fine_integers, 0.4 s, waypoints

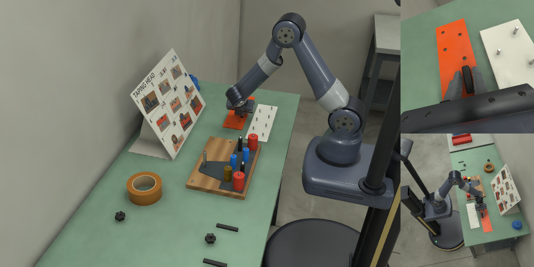R 470 -194 24, 1 -69 -72, -100 -1 -1, 22. Base. Camera 167 1325 997, 26 -77 -58, -95 -31 -1
46976,-19379,2382,17797,-17709,7222,2198,0,0,0

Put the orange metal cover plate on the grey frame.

46907,-19379,2434,17813,-17712,7232,0,7,5,-3
